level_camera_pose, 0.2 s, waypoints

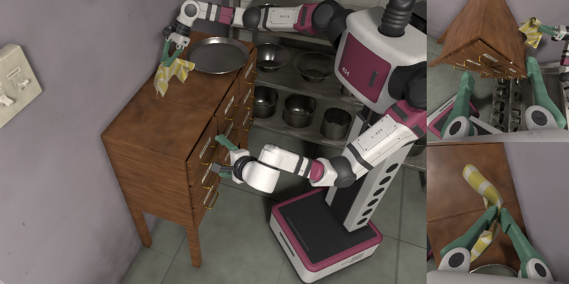R -199 767 1102, -49 81 -34, -64 -7 76, 2. L 4 811 678, -47 47 74, -8 -87 50, 100. Camera 1818, -2 74 67, 100 3 0
R450692526451581466436493576002 L501703420453547574492413550100

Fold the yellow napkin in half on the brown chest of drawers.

R447691528451581468439495579000
